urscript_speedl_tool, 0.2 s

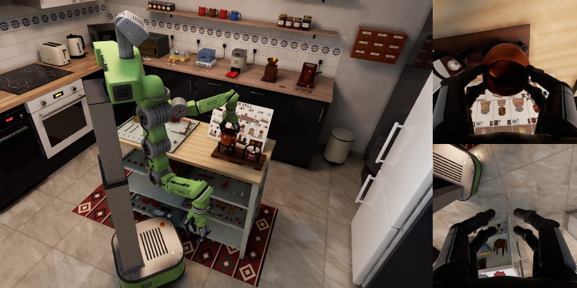R -28 1038 760, -6 100 -8, 78 0 -63, 31, tips 18 -24 147, 18 23 146, -18 24 147, -18 -24 146. L 140 929 1462, 5 100 8, -86 0 51, 65, tips 19 42 146, 18 -39 147, -18 -39 146, -18 43 147. Base. Camera 1109, 3 58 82, 100 -6 0

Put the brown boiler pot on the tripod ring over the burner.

speedl(in_tool([0.000, 0.000, 0.000, 0.00, 0.00, 0.00]), a=5) # right
rq_move(193) # right
set_thumb([0.000, 0.000, 0.000]) # right
set_index([0.000, 0.000, 0.000]) # right
set_middle([0.000, 0.000, 0.000]) # right
set_ring([0.000, 0.000, 0.000]) # right
speedl(in_tool([0.000, 0.000, 0.017, 0.00, 0.00, 0.00]), a=5) # left
rq_move(154) # left
set_thumb([0.000, 0.000, 0.000]) # left
set_index([0.000, 0.000, 0.000]) # left
set_middle([0.000, 0.000, 0.000]) # left
set_ring([0.000, 0.000, 0.000]) # left
set_base([0.000, 0.000, 0.00])
